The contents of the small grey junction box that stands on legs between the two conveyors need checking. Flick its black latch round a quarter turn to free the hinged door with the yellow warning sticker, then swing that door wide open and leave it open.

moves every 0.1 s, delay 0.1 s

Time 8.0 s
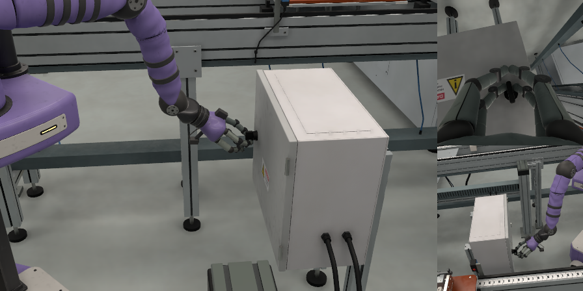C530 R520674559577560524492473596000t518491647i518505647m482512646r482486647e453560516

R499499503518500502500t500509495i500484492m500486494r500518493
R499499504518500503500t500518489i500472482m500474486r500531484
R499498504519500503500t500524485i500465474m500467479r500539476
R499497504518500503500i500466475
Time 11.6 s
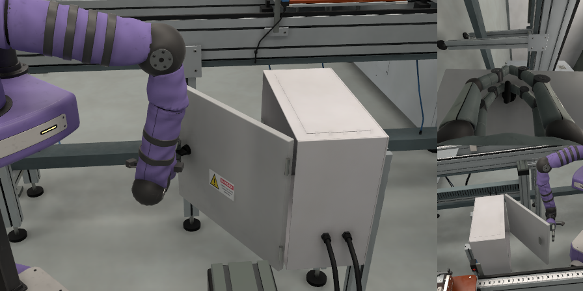C530 R468668535508516598503401515000t518494645i518503646m482505643r482486648e474575470

R473499460501490500500
R476499458500491499500e501503489
R478498456500491499500m500473483e501503489
R480499455500492499500e501505486
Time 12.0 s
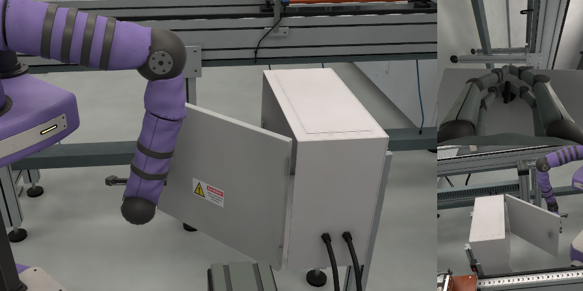C530 R455668518493515599501401515000t518494645i518503646m482505643r482486648e475576465

R482499454501493499500e501505483
R485499454501493499500e500506482
R488498454500493499500e500505482
R490499453500494499500e500506480
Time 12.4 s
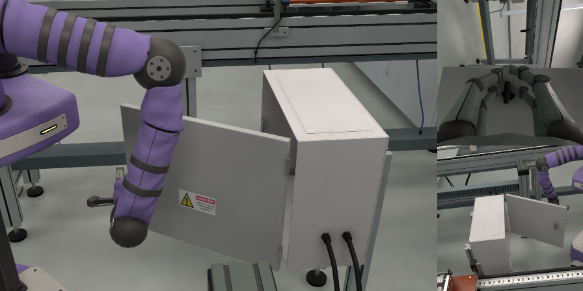C530 R446667499481515597499401515000t518494645i518503646m482504643r482485648e475579458

R491500452501495499500e499507474
R493499451501496499500e499503462
R495499450500497500500e498501462
R498499451500497500500e496501459
